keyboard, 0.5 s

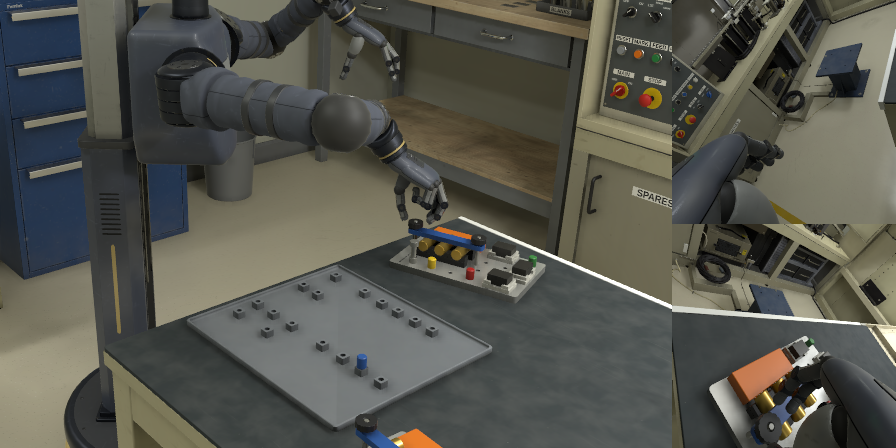R 185 714 1667, -1 100 0, 99 1 -11, 35, tips 11 21 124, 24 71 125, 5 72 125, -10 41 58, -22 40 52. L 93 546 2090, 0 100 0, -100 0 -3, 96, tips 15 12 123, 21 -106 124, 4 -106 125, -12 -107 122, -28 -104 102. Base. Camera 802, 1 41 91, 100 -3 0

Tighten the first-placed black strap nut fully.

R> d70 r27 s43 q24 l1 z3 thumb 1 1 0 index -1 0 0 middle 1 0 1 ring 0 0 5 little 0 0 4
